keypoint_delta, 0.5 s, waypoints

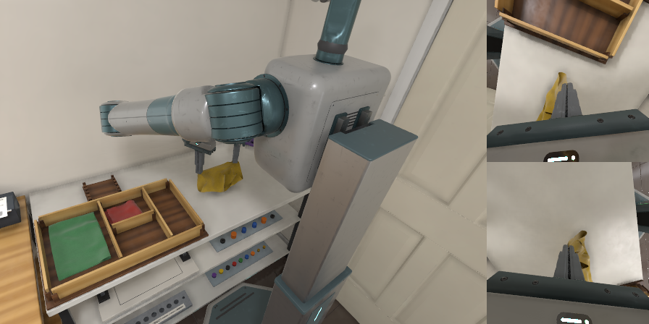R 48 734 1097, -1 100 0, 15 0 -99, 2. L -112 728 976, 0 100 0, -91 0 42, 1. Base. Camera 855, 7 56 83, 99 -12 0

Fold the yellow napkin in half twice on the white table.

R491430534497500495503500506 L489438534505500501493500498
